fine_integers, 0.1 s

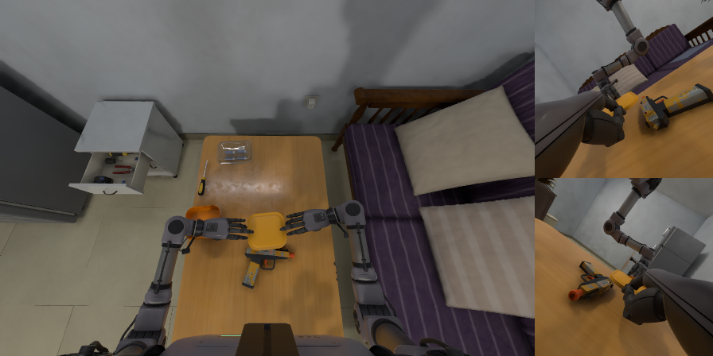R 284 -134 216, -14 45 -88, -14 87 47, 23, tips 28 80 94, 25 101 126, 5 135 117, -16 101 122, -40 102 103. L 260 137 215, -6 -47 -88, -2 88 -47, 23, tips 28 -80 94, 25 -101 126, 5 -134 117, -16 -100 123, -40 -102 103. Base. Head 0 69. Camera 216 0 989, 36 0 -93, 0 -100 0
28406,-13420,21557,2629,-29361,-7273,2311,2815,7995,9428,2547,10117,12585,500,13496,11686,-1562,10101,12235,-3973,10205,10317,25959,13744,21548,71,-29896,7482,2253,2785,-8029,9409,2548,-10126,12579,500,-13439,11699,-1552,-10005,12278,-3973,-10207,10316,0,0,0,23,12000

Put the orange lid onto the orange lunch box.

28477,-13011,21595,2682,-29386,-7236,1947,2792,8330,9007,3047,10317,12485,500,13426,11692,-2062,11201,11935,-3972,10200,10320,26008,13351,21595,-65,-29890,7453,2019,2866,-8313,8999,2948,-10123,12582,500,-13421,11714,-2052,-11504,11870,-3972,-10202,10318,-38,252,0,33,12000
